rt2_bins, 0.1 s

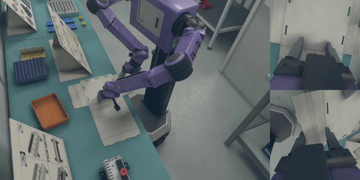R 300 46 872, 41 -11 -91, 88 -23 42, 59. L 464 92 870, -12 -49 -86, -97 24 0, 66. Base. Camera 877 742 1820, -46 -47 -75, -79 61 10

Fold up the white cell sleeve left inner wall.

0 129 128 131 129 131 128 95 128 128 128 128 128 128 76 128 128 128
